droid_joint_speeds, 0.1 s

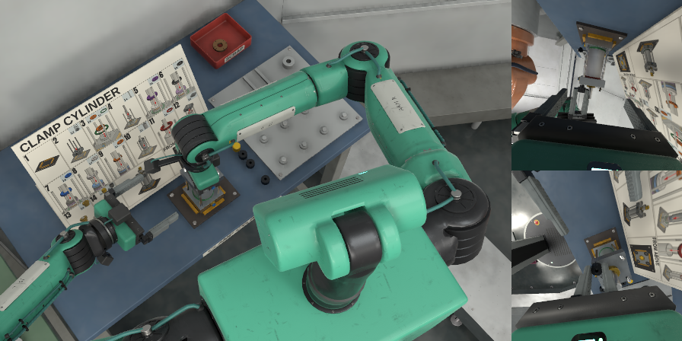R joints 71 15 -88 108 -109 92 1, 450 36 151, 1 0 -100, 100 3 1, 20. L joints 44 64 -84 114 -5 21 55, 464 134 138, 26 -94 -21, 96 26 0, 110. Torso joints 765. Base. Camera -90 230 1436, 36 -22 -91, -46 -89 4

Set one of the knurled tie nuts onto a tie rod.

[0.03, 0.00, 0.02, 0.02, 0.03, 0.03, 0.02, 0.89, -0.01, 0.01, 0.00, 0.01, 0.00, 0.00, -0.01, 0.00, 0.000, 0.000, 0.000, 0.00]
